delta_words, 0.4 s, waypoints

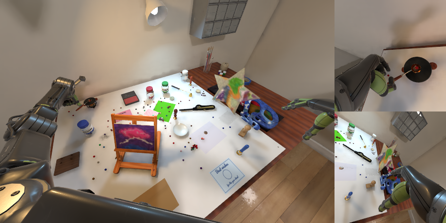R 467 325 244, 1 98 18, -1 -18 98, 96, tips 15 -12 123, 21 106 124, 4 106 125, -13 107 122, -28 104 102. L -598 524 524, 3 100 0, 93 -3 -36, 8, tips 17 -30 106, 18 -63 107, 7 -43 74, -10 -40 66, -21 -39 59. Base. Head 10 48. Camera 592, 0 74 67, 100 0 0

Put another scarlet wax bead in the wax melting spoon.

R left 1 up 1 tipaway 0t500500500r500500500 L left 49 down 8 near 30 tipaway 9 cw 15 tipright 4 open 2t500501500i500500500m500500500r500500500l501500500 B500500500 E500500
